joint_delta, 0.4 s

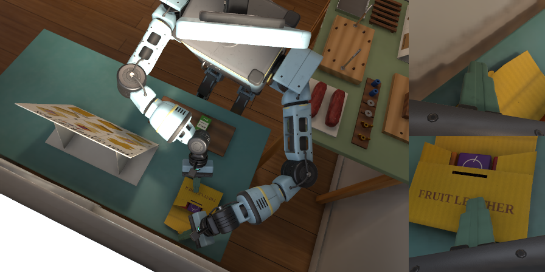R joints 119 -4 -104 87 -131 59 76, 539 169 49, 54 35 -77, 52 -85 -2, 0. L joints 92 40 -63 77 -106 47 -13, 710 222 38, 56 -43 -71, -65 -76 -5, 0. Torso joints 354. Base. Camera 729 220 1069, -36 -13 -93, -54 84 9

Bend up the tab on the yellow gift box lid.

R490494491483504496493500 L498483514444585500319500 B500500500
